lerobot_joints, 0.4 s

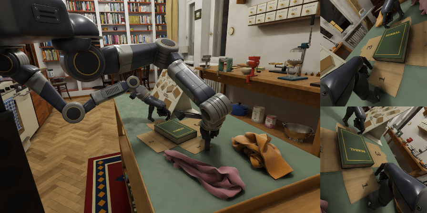R joints 26 89 119 90 -60 -94 -142, 339 -490 8, 11 3 -99, 94 32 11, 39, tips 13 10 113, 15 83 114, 6 44 74, -10 40 66, -22 39 59. L joints -48 43 14 62 16 -69 -38, 469 -224 8, 4 -11 -99, -32 94 -12, 39, tips 13 -9 113, 15 -82 115, 7 -44 74, -10 -40 66, -21 -39 59. Torso joints 535. Base. Camera -268 -640 368, 83 46 -32, 48 -88 -4
{"right_j1.pos": 26.4, "right_j2.pos": 89.3, "right_j3.pos": 119.2, "right_j4.pos": 90.4, "right_j5.pos": -60.5, "right_j6.pos": -94.3, "right_j7.pos": -142.3, "right_grip.pos": 40, "right_thumb_x.pos": 12.6, "right_thumb_y.pos": 9.8, "right_thumb_z.pos": 113.2, "right_index_x.pos": 15.3, "right_index_y.pos": 83.1, "right_index_z.pos": 114.2, "right_middle_x.pos": 6.3, "right_middle_y.pos": 43.7, "right_middle_z.pos": 73.8, "right_ring_x.pos": -9.6, "right_ring_y.pos": 39.9, "right_ring_z.pos": 66.3, "right_little_x.pos": -21.7, "right_little_y.pos": 39.5, "right_little_z.pos": 59.4, "left_j1.pos": -47.6, "left_j2.pos": 43.2, "left_j3.pos": 14.2, "left_j4.pos": 62.1, "left_j5.pos": 16.0, "left_j6.pos": -68.9, "left_j7.pos": -38.3, "left_grip.pos": 40, "left_thumb_x.pos": 12.9, "left_thumb_y.pos": -9.3, "left_thumb_z.pos": 113.4, "left_index_x.pos": 14.8, "left_index_y.pos": -82.3, "left_index_z.pos": 114.7, "left_middle_x.pos": 6.7, "left_middle_y.pos": -43.5, "left_middle_z.pos": 74.0, "left_ring_x.pos": -9.8, "left_ring_y.pos": -40.3, "left_ring_z.pos": 66.0, "left_little_x.pos": -20.9, "left_little_y.pos": -39.2, "left_little_z.pos": 59.3, "t1.pos": 534.8, "forward.pos": 0.0, "left.pos": 0.0, "turn_left.pos": 0.0}

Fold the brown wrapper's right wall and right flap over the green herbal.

{"right_j1.pos": 25.5, "right_j2.pos": 90.5, "right_j3.pos": 118.7, "right_j4.pos": 91.9, "right_j5.pos": -60.7, "right_j6.pos": -95.5, "right_j7.pos": -142.2, "right_grip.pos": 39, "right_thumb_x.pos": 17.1, "right_thumb_y.pos": 10.6, "right_thumb_z.pos": 113.3, "right_index_x.pos": 15.3, "right_index_y.pos": 83.2, "right_index_z.pos": 114.2, "right_middle_x.pos": 5.8, "right_middle_y.pos": 43.5, "right_middle_z.pos": 73.9, "right_ring_x.pos": -10.1, "right_ring_y.pos": 39.9, "right_ring_z.pos": 66.2, "right_little_x.pos": -20.8, "right_little_y.pos": 38.8, "right_little_z.pos": 59.4, "left_j1.pos": -48.0, "left_j2.pos": 43.8, "left_j3.pos": 13.9, "left_j4.pos": 63.3, "left_j5.pos": 15.8, "left_j6.pos": -70.3, "left_j7.pos": -37.1, "left_grip.pos": 38, "left_thumb_x.pos": 15.9, "left_thumb_y.pos": -11.3, "left_thumb_z.pos": 113.4, "left_index_x.pos": 14.8, "left_index_y.pos": -81.6, "left_index_z.pos": 114.9, "left_middle_x.pos": 6.2, "left_middle_y.pos": -43.5, "left_middle_z.pos": 74.0, "left_ring_x.pos": -9.9, "left_ring_y.pos": -40.3, "left_ring_z.pos": 66.6, "left_little_x.pos": -21.0, "left_little_y.pos": -39.3, "left_little_z.pos": 59.1, "t1.pos": 534.4, "forward.pos": 0.1, "left.pos": 0.0, "turn_left.pos": 0.0}
